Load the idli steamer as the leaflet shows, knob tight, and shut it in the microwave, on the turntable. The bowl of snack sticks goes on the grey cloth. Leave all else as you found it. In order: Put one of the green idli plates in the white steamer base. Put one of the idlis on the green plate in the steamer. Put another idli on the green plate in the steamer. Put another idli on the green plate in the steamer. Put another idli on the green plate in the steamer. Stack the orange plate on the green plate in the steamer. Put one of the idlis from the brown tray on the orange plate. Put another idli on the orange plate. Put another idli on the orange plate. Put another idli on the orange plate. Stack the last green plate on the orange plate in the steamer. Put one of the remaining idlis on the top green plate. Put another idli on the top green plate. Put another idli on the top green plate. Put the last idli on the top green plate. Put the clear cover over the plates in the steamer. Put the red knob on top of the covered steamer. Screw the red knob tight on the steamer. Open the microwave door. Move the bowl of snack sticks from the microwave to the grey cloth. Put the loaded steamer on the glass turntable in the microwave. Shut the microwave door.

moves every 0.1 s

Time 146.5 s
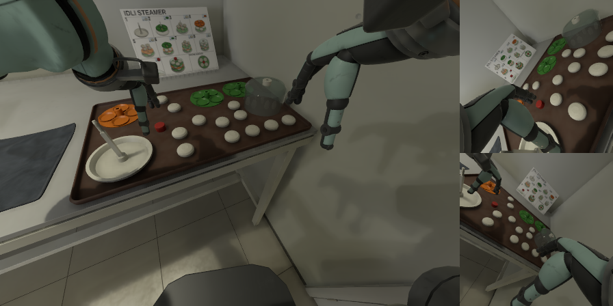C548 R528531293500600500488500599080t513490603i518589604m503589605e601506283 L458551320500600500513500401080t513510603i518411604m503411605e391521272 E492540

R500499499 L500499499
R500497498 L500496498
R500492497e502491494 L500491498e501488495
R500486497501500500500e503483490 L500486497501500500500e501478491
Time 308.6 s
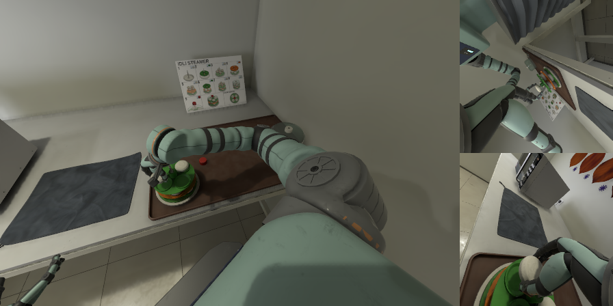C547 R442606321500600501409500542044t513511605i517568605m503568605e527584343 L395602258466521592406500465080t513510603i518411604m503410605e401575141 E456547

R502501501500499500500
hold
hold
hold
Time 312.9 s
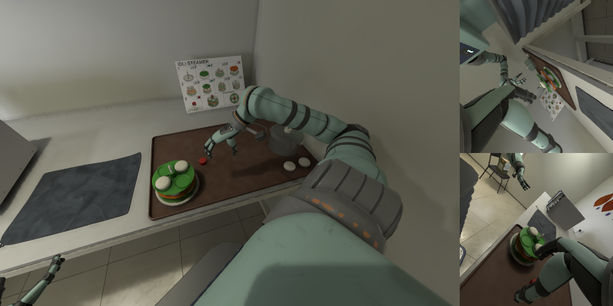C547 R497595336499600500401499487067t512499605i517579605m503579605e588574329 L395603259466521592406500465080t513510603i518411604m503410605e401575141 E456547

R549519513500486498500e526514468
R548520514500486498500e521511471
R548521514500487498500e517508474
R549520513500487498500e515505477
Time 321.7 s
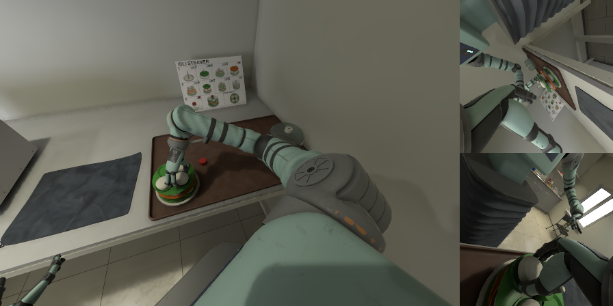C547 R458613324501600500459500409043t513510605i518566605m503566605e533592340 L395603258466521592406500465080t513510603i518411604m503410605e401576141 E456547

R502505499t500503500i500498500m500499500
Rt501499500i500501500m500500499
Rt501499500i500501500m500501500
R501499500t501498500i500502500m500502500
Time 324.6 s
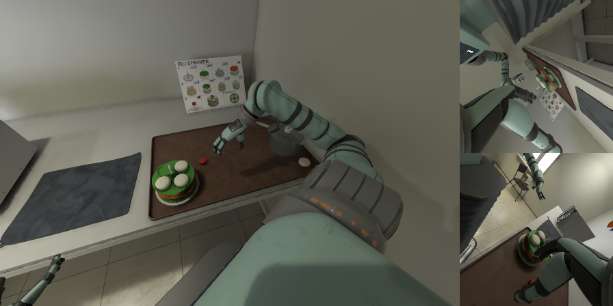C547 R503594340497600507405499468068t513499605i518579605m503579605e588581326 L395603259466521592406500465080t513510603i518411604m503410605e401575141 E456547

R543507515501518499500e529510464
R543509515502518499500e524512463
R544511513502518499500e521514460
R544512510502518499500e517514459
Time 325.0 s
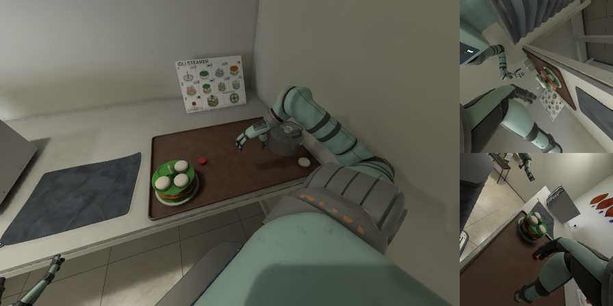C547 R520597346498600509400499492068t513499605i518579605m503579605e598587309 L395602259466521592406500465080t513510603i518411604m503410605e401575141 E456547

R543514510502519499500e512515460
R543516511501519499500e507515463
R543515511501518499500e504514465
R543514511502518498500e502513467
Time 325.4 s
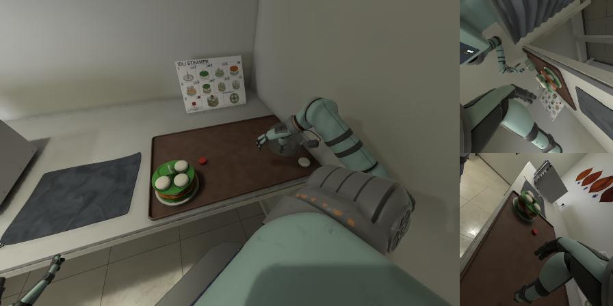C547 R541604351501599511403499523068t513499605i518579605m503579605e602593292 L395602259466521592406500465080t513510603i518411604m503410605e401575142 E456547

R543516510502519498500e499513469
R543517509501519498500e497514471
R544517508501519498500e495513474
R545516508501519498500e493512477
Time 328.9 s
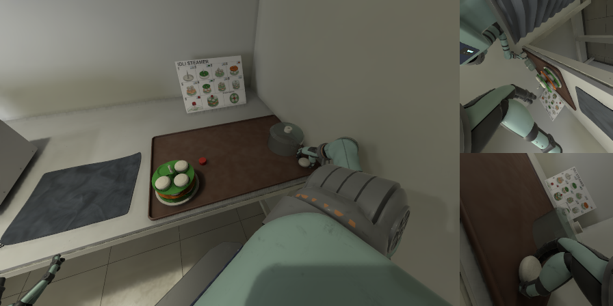C547 R586635361515598510445500584045t513509605i518567605m503568606e586613270 L395602259466521592406500465080t513510603i518411604m503410605e401575141 E456547

Rt500502500i500499500m500499500
Rt500508499i500496499m500498499
Rt501514499i499494499m500498499
hold
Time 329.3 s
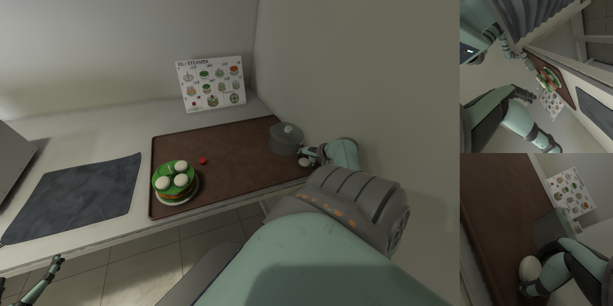C547 R586635361515598510445500584044t513510605i518567605m503567605e586613271 L395602259466521592406500465080t513510603i518411604m503410605e401575142 E456547

Rt501513498i499491499m500494499
hold
hold
Rt500512499i500491499m501495499
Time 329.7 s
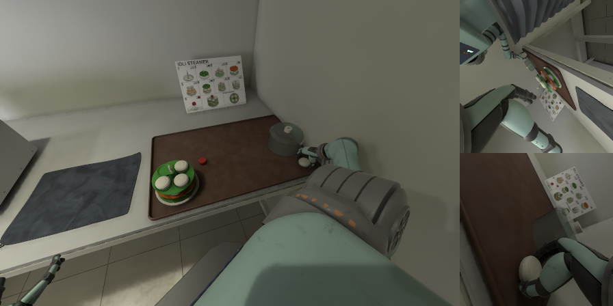C547 R586635361515598510445500584044t513510604i517566605m503566605e586613271 L395602259466521592406500465080t513510603i518411604m503410605e401575142 E456547

R499497500
R499489500500501500500
R500479500500502500500
R499470500500503500500
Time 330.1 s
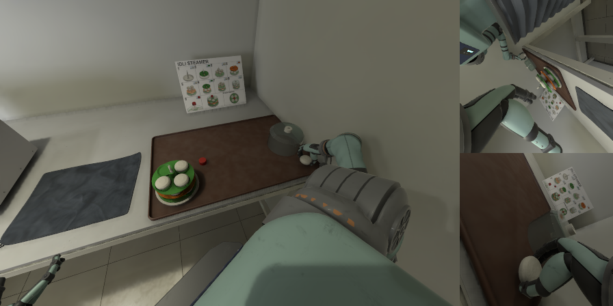C547 R586629361516598510447500585044t513509604i518566605m503566605e589612271 L395602259466521592406500465080t513510603i518411604m503410605e401575141 E456547

R495465501500504500500e515487507
R487466502500505500500e512489510
R478470503500506500500e510490513
R466476504500506500500e507493517
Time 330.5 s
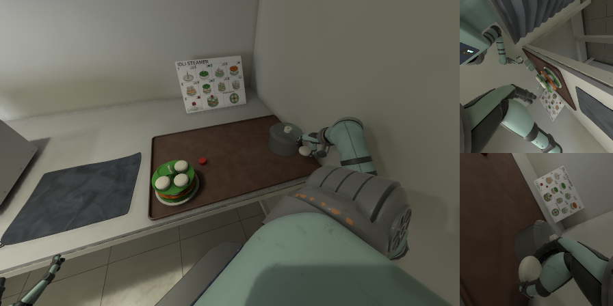C547 R578615362517598509455500589044t513509604i518566605m503566605e594606275 L395602259466521592406500465080t513510603i518411604m503410605e401575142 E456547

R456481505500507500500e503495523
R450484506500508501500e499495530
R447485507500508501500e497494537
R447486507500509500500e495491543
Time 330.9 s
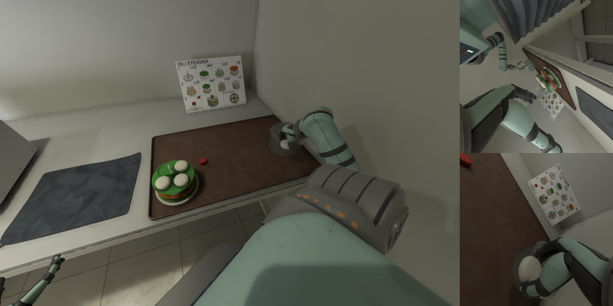C547 R556608365518598506466500594044t513509604i518566605m503566605e595604288 L395602259466521592406500465080t513510603i518411604m503410605e401575141 E456547

R447485506500509501500e492487548
R447483505499508501500e489481553
R446482504499508501500
R446482503500508501500
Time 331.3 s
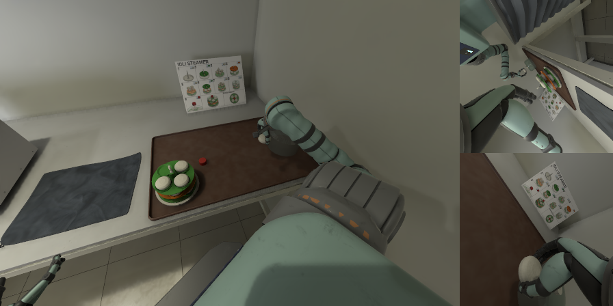C547 R536603366519598504477500597044t513510604i518566605m503566605e590595312 L395603259466521592406500465080t513510603i518411604m503410605e401576141 E456547

R447484501500508501500
R448486497500508502500
R450489492500509502500t502513498e469446548
R449492486499509502500e460446544
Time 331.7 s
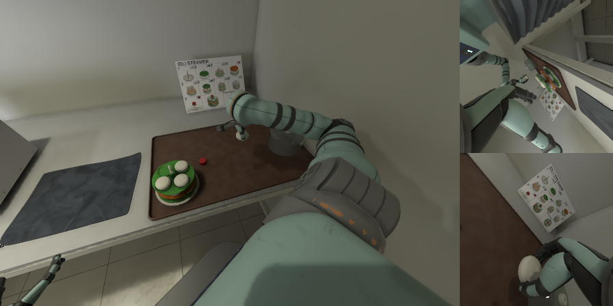C547 R510597365520598503492499600043t513510604i518566605m503566605e579573336 L395603258466521592406500465080t513510603i518411604m503410605e401575141 E456547

R449495481499508502500e451454537
R447496478499508502500e441463530
R446496478498509502500e437464524
R448496478499508502500e436462516
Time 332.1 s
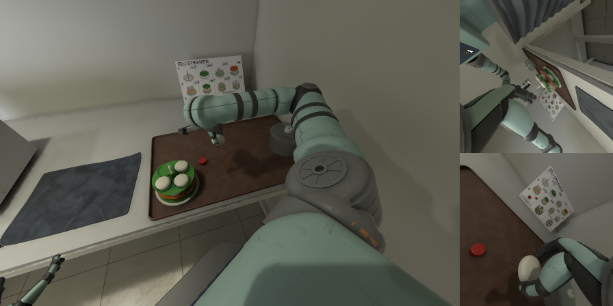C547 R487596356519598500506499600043t514510604i518566605m503566605e554554350 L395602258466521592406500465080t513510603i518411604m503410605e401575141 E456547

R451497478499508501500e435465508
R450496477499508501500e431457498
R449497477499508501500e432451489
R450497479500508501500t500513499e433458480
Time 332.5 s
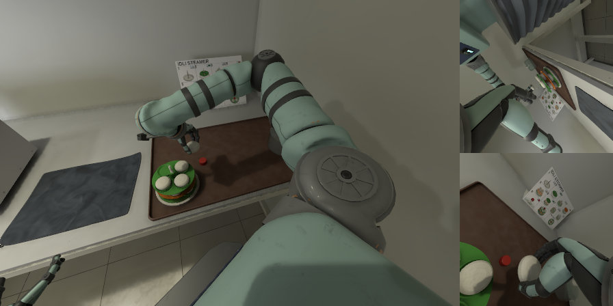C547 R465596347519598497519500598043t514510604i518566605m503566605e524535349 L395603258466521592406500465080t513510603i518411604m503410605e401575141 E456547

R452497480500508501500e441470476
R454498481500508501500e446484474
R457502483500508501500e451494473
R464509485500508501500e459502475
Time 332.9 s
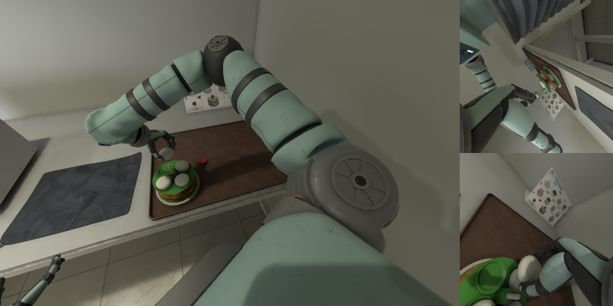C547 R444597339519598495532499595043t513510604i518566605m504566605e498526338 L395603258466521592406500465080t513510603i518411604m503410605e402575141 E456547

R474515488500507501500e467508479
R488520492499505501500e479510487
R499523496499504501500e489508493
R503516499e493506496
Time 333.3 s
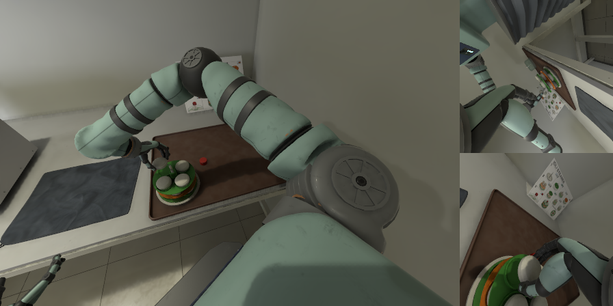C547 R439605336518598493539500592043t513510604i518566605m504566605e488530331 L396603259466521592406500465080t513510603i518411604m503410605e402575141 E456547

R503506500500501501500e496501497
hold
hold
hold
hold
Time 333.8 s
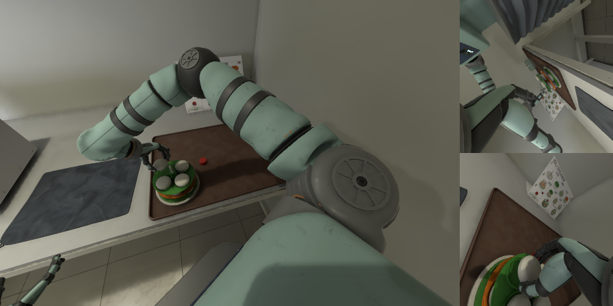C547 R439607336517598493540500592043t513510604i518566605m504566605e487529330 L395603258466521592406500465080t513510603i518411604m503410605e402575141 E456547

hold
R503499500
R504498500
R503498500
hold
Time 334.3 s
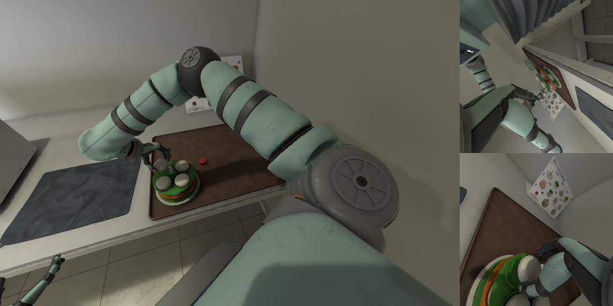C547 R439607336517598493540500592043t513510604i518566605m504566605e487529331 L395602258466521592406500465080t513510603i518411604m503410605e402575141 E456547

hold
R503509502e498503499
R505518503e494506497
R504515503
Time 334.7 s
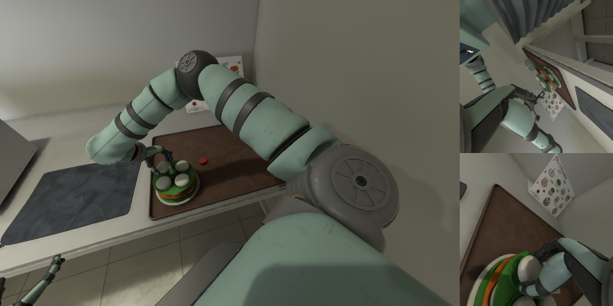C547 R440613337517598493540500592043t513510604i518566605m504566605e486530330 L395603258466521592406500465080t513510603i518411604m503410605e402575141 E456547

R502508501t500510499i500494499m500497499
R501504500t500503500i500498500m500499500
Rt500499500i500501500m500501500
R502500499t500499500i500501500m500501500
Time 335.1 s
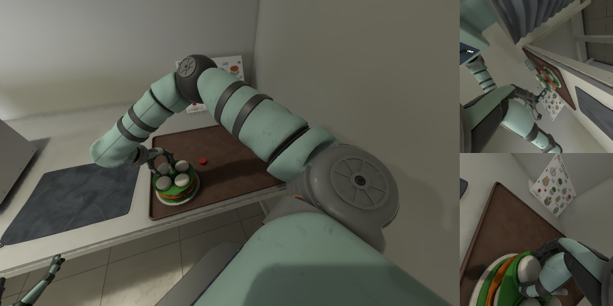C547 R440614337517598493540500592045t513509604i518567605m503566605e486532330 L395603258466521592406500465080t513510603i518411604m503410605e402575141 E456547

Rt500498500i500502500m500502500
Rt500498500i500502500m500503500
Rt500495500i500507500m500506500
Ri500509500m500507500
Ri500506500m500506500
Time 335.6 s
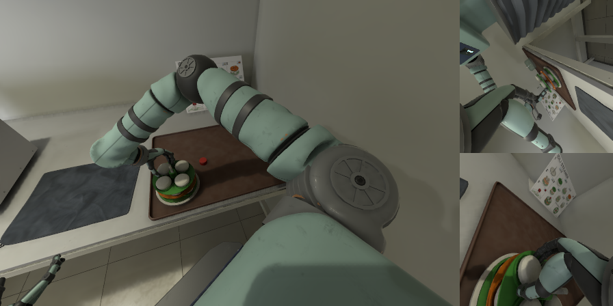C547 R440615337517598493540500592056t513504604i518574605m503572605e486532330 L395603258466521592406500465080t513510603i518411604m503410605e402575141 E456547

hold
hold
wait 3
R502497500
R502490500
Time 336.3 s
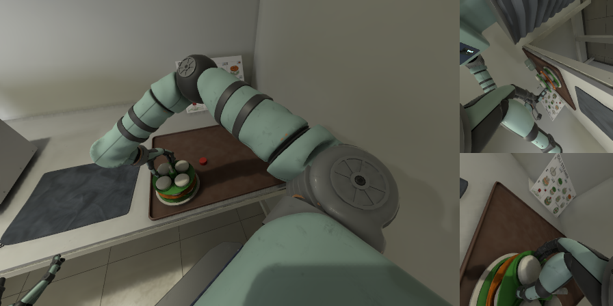C547 R440614337517598493540500592060t513503604i518576605m503576605e486532330 L395603258466521592406500465080t513510603i518411604m503410605e402575141 E456547

R503483500
R509481504
R517483509t500504500i500497500m500497500
R529486518501500501500i500498500m500499500
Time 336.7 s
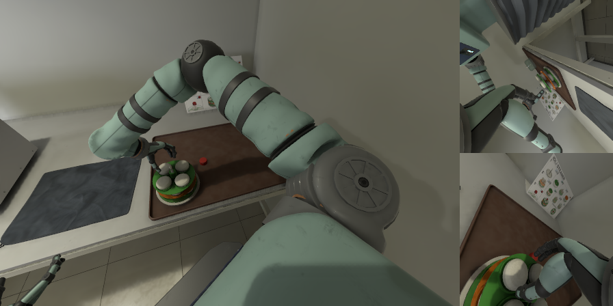C547 R444607339517598493540500592059t513503604i518575605m503575605e490526332 L396603259466521592406500465080t513510603i518411604m503410605e402575141 E456547

R539489526501501502500t500509500i499495500m500497500
R545489529t500501500i500499500m500499500
R546489530500500501500t500505500i500496500m500497500e547492521
R545489531501500501500t500498500i500499500m500499500e549496519
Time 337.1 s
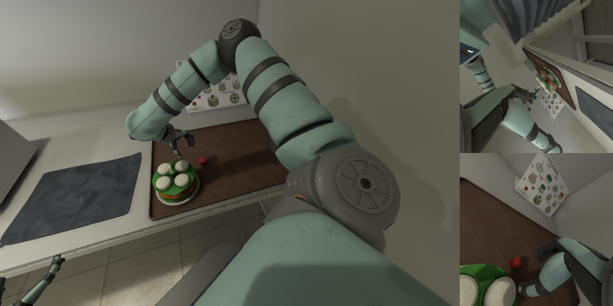C547 R459603349514599494540500592051t513509604i518572605m503573605e509520341 L395603258466521592406500465080t513510603i518411604m503410605e402575141 E456547

R545489532501501501500m500499500
R545489531501501501500i500501500
R547490530501501502500
R548492527
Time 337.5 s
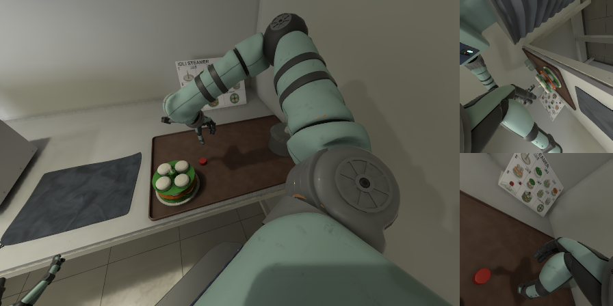C547 R481599365510599495541500591051t513508604i518571605m503572605e533519346 L395603258466521592406500465080t513510603i518411604m503410605e402576141 E456547

R549494523501500501500
R551497520501500501500
R552501517501501501500
R552503515501501502500
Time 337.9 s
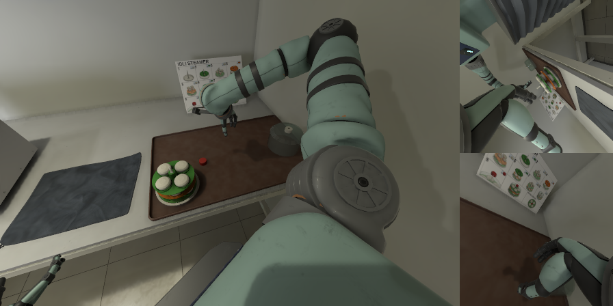C547 R503598374508600496541500591052t513507604i518571605m503572605e556521344 L395603258466521592406500465080t513510603i518411604m503410605e401576141 E456547

R551504513
R552504513501500501500
R553503514502501502500
R554503514
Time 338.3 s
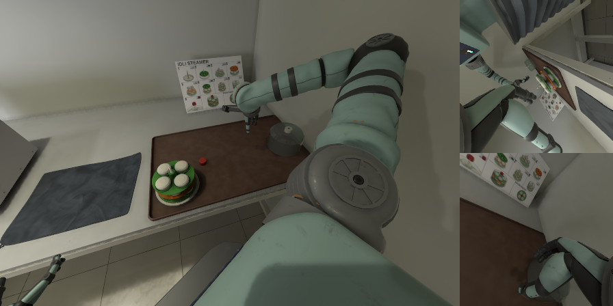C547 R526600381505600497542500591052t513507604i518571605m503572605e578526335 L395603259466521592406500465080t513510603i518411604m503410605e401576141 E456547

R554504514501500501500
R553504514501500502500
R552503515501501502500
R552503515502501501500e523508475
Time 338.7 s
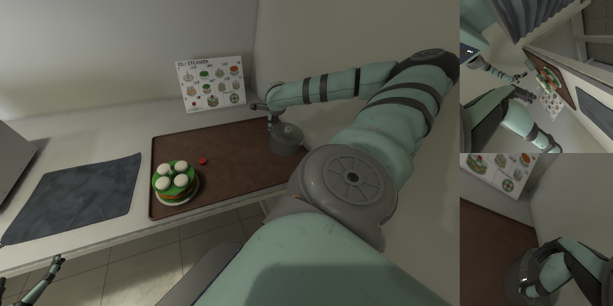C547 R550603388502600498542501591052t513507604i518571605m503572605e592529323 L395603259466521592406500465080t513510603i518411604m503410605e401576141 E456547

R551504514502501501500
R543504512501501502500
R531502509
R516502505
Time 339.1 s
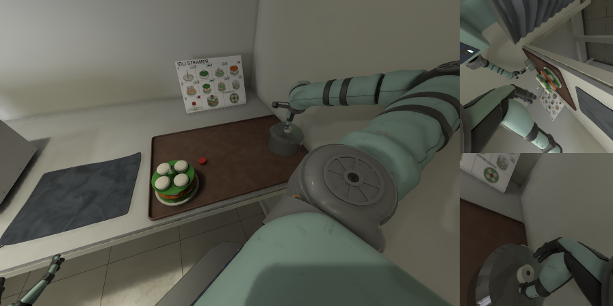C547 R568604393500600499543501590052t513507604i518571605m503572605e598531316 L395602259466521592406500465080t513510603i518411604m503410605e400575141 E456547

R505502501
hold
hold
hold
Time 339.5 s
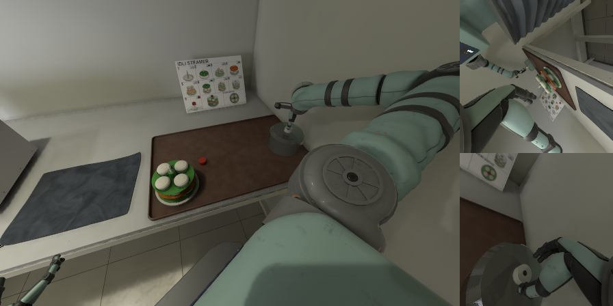C547 R570605394500600500543500590052t513507604i518571605m503572605e598531315 L395602258466521592406500465080t513510603i518411604m503410605e401575141 E456547

hold
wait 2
R499498500
R498498499
hold
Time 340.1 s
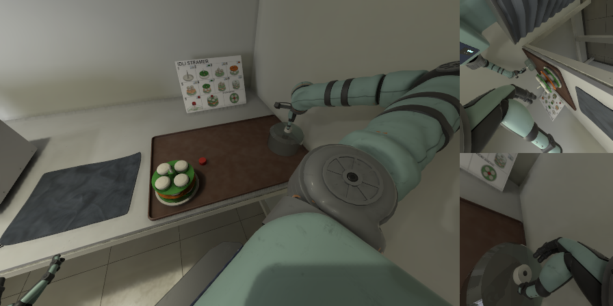C547 R570605394500600500543500590052t513507604i518571605m503572605e598531316 L395602259466521592406500465080t513510603i518411604m503410605e401575141 E456547

hold
hold
R501506499
R502512499t500503500i500497500m500497500
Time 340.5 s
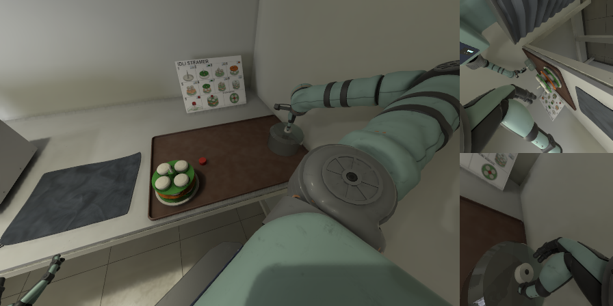C547 R570607393500600500543500590051t513507604i518571605m503572605e598531316 L395602259466521592406500465080t513510603i518411604m503410605e401575141 E456547

R502512499t500505500i500495500m500495500
R502510499t500502500i500499500m500499500
R501505499t500507500i500496500m500498500
R500501498500499501500t500501500i500498500m500498500
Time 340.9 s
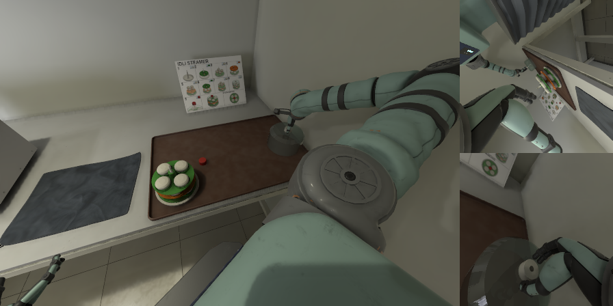C547 R571611393500600500543500590042t513513604i518567605m503569605e596531318 L395602258466521592406500465080t513510603i518411604m503410605e401575141 E456547

Rt500506500i500495500m500497500
Rt500501500i500498500
Rt500506500i500493500m500494500
Rt500510500i500489500m500489500
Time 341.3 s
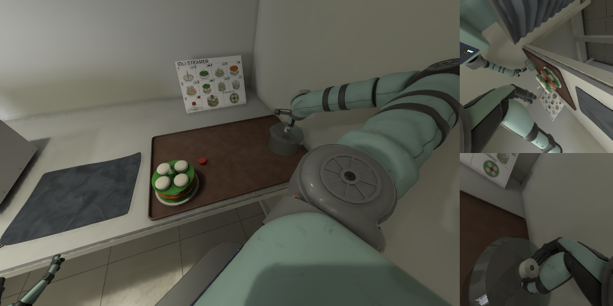C547 R571611393499600500542501591036t513515605i518563605m503565605e597531317 L395602259466521592406500465080t513510603i518411604m503410605e401575141 E456547

Rt500507500i500492500m500491500
Rt500504499i500497499m500501500
Rt501512496i499493497m500502498
Rt502520494i499488496m500499498
Rt502518495
Rt502519494i500484496m500494499
Ri500483496
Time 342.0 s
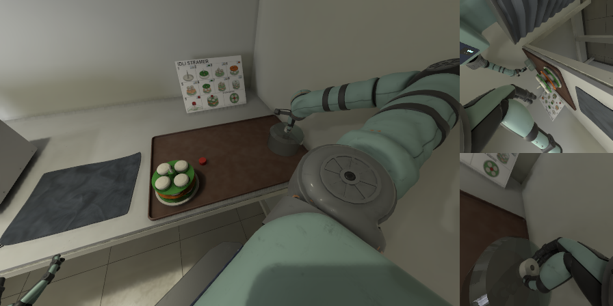C547 R571612393499600500542501591027t513521604i518561605m503560604e597531317 L395602259466521592406500465080t513510603i518411604m503410605e401575141 E456547

hold
Rt502519494
R499496500
R499493500
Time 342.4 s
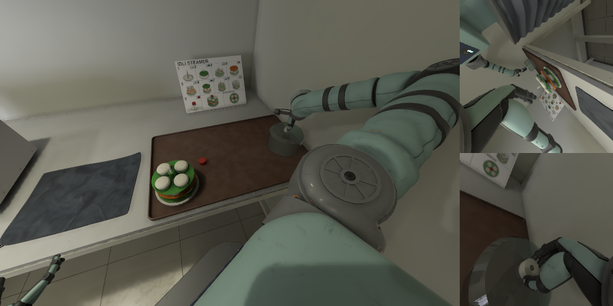C547 R570611393499600500542500591026t513521604i519560605m503559604e597531317 L395602258466521592406500465080t513510603i518411604m503410605e401575141 E456547

R497487499
R493482497500499500500
R482478492501495500500
R470477487501492500500
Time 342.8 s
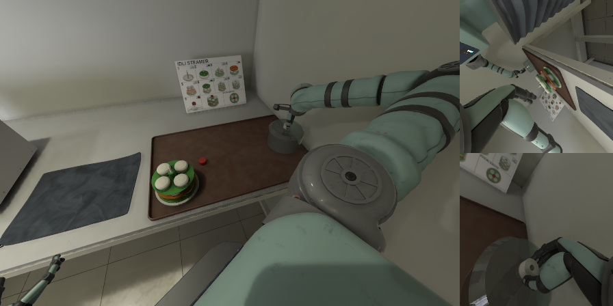C547 R566605392499600500539500592026t513521604i519561605m503559604e598531314 L395602258466521592406500465080t513510603i518411604m503410605e401575141 E456547

R462478482500489500500
R457480479499487500500
R455483477499487500500
R454485476500487500500
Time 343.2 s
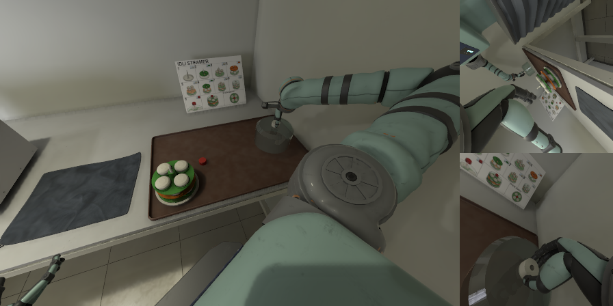C547 R548597383500600500522500598026t513521604i519561605m503558604e598530314 L395602259466521592406500465080t513510603i518411604m503410605e401575141 E456547

R454484477500487500500
R455483479499487500500
R455483480499486500500t503519495
R455484480500486501500
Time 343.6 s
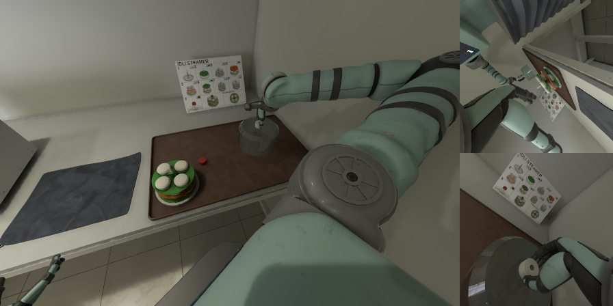C547 R529590374500600500502500600026t513521604i519560605m503558604e594528320 L395602259466521592406500465080t513510603i518411604m503410605e401575141 E456547

R454484480500487501500
R453484480499487500500
R453484479499487500500t503520494
R454483478500487501500
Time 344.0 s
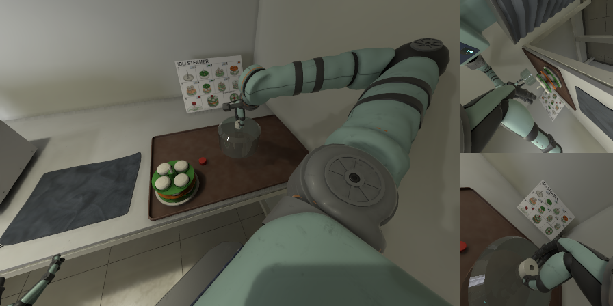C547 R510584366500600500484500599026t513521604i519560605m503558604e585526329 L395602259466521592406500465080t513510603i518411604m503410605e401575141 E456547

R453483478500486501500e469487519
R454484478500487500500e466486519
R455484476500487500500e465487517
R457486473499486501500e465487513
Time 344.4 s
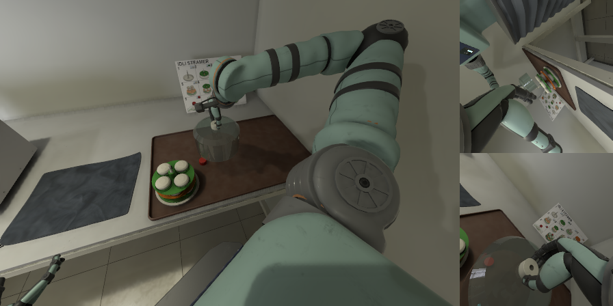C547 R489578356501600500465500594026t513521604i519560605m503558604e570520338 L395602258466521592406500465080t513510603i518411604m503410605e401575141 E456547

R458488472500486501500e464487511
R458491471500487501500e461488510
R459492470499487501500
R459493470500487501500
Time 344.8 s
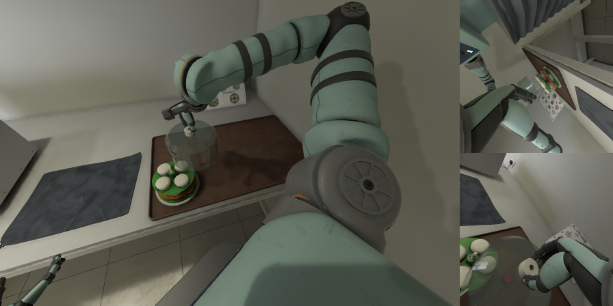C547 R468574342500600500444500583026t513521604i519560605m503558604e552515342 L395603259466521592406500465080t513510603i518411604m503410605e401576141 E456547

R461497472500487501500
R464500475500488501500
R473503481499491501500
R482504488499493501500
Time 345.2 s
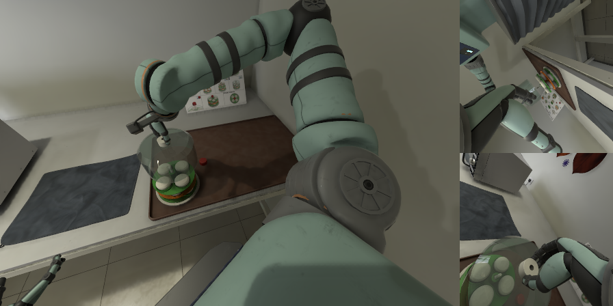C547 R453574332501600500431500573026t513521604i519560605m503558604e536514344 L395603259466521592406500465080t513510603i518411604m503410605e402576141 E456547

R491508495500496501500
R499514499
R502517500
R502517499
